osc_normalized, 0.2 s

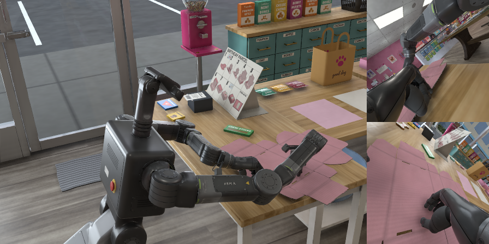R 697 -78 778, 1 1 -100, 28 96 1, 26, tips 15 26 124, 21 67 126, 4 67 125, -12 68 122, -28 70 109. L 515 -85 786, 45 -25 -86, -75 41 -51, 0, tips 21 -44 80, 18 -46 124, 6 -44 75, -10 -40 66, -23 -38 59. Base. Camera -249 -1216 1738, 33 83 -45, 92 -40 -5

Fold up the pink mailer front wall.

[0.000, 0.000, 0.000, 0.000, 0.000, 0.000, 0.38, 0.000, 0.000, 0.000, 0.000, 0.000, 0.000, 0.000, 0.000, 0.000, 0.000, 0.000, 0.000, 0.000, 0.000, 0.000, 0.007, 0.005, 0.021, 0.000, 0.000, 0.000, 1.00, 0.000, 0.000, 0.000, 0.000, 0.000, 0.000, 0.000, 0.000, 0.000, 0.000, 0.000, 0.000, 0.000, 0.000, 0.000, 0.000, 0.000, 0.000]
